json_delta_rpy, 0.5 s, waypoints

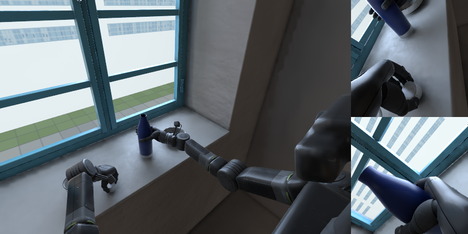R 748 -121 138, 35 94 0, 94 -35 0, 79, tips 15 -1 125, 21 93 125, 4 93 125, -12 94 122, -28 97 106. L 648 99 23, 0 0 -100, -55 83 0, 32, tips 15 -23 124, 21 -70 125, 4 -70 125, -12 -63 122, -28 -66 109. Camera 63 248 726, 63 -56 -53, -65 -76 2

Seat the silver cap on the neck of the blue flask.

{"right": {"position": {"x": -0.4, "y": 0.4, "z": 0.3}, "rotation": {"roll": 0.0, "pitch": 0.0, "yaw": -0.1}, "grip": 0.74, "thumb": {"thumb_x": 0.0, "thumb_y": -1.3, "thumb_z": 0.0}, "index": {"index_x": -0.1, "index_y": -10.3, "index_z": 0.0}, "middle": {"middle_x": 0.0, "middle_y": -10.3, "middle_z": 0.0}, "ring": {"ring_x": 0.0, "ring_y": -10.2, "ring_z": 0.0}, "little": {"little_x": 0.0, "little_y": 2.8, "little_z": -1.3}}, "left": {"position": {"x": -0.2, "y": 0.0, "z": 0.3}, "grip": 0.18, "thumb": {"thumb_x": 1.0, "thumb_y": -14.5, "thumb_z": -2.7}, "index": {"index_x": -0.5, "index_y": 9.9, "index_z": -2.0}, "middle": {"middle_x": 0.3, "middle_y": 4.8, "middle_z": -1.7}, "ring": {"ring_x": 0.0, "ring_y": 0.1, "ring_z": 0.0}, "little": {"little_x": 0.1, "little_y": 0.3, "little_z": 0.0}}}
